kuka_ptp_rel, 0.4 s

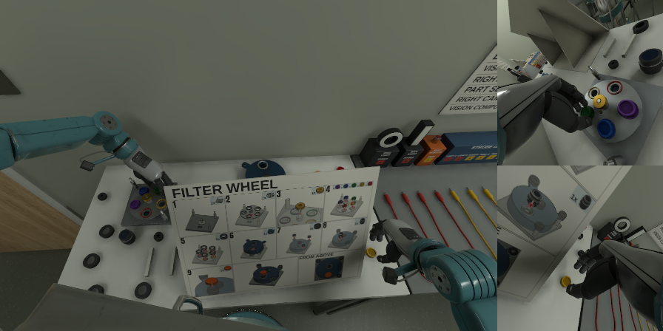R joints -13 28 -5 127 14 -69 19, 361 -273 52, 0 0 -100, 100 5 0, 35, tips 15 22 125, 24 71 126, 7 72 126. L joints 70 54 -99 65 131 -64 -109, 431 345 40, 0 0 -100, 18 98 0, 20, tips 14 -26 125, 24 -62 125, 6 -60 124. Torso joints 370. Base. Head 10 52. Camera 121 13 619, 60 11 -79, 18 -98 0

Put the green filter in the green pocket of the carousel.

R: PTP_REL {A1 -0.08, A2 0.04, A3 0.07, A4 0.03, A5 0.06, A6 0.06, A7 -0.01}
L: PTP_REL {A1 0.24, A2 0.08, A3 -0.19, A4 0.50, A5 -0.43, A6 0.30, A7 0.64}
L: GRIP(35.7)
L: SET_thumb({thumb_x 0.9, thumb_y 7.9, thumb_z -0.8})
L: SET_index({index_x 0.1, index_y -7.3, index_z -0.3})
L: SET_middle({middle_x 0.0, middle_y -12.8, middle_z 0.2})
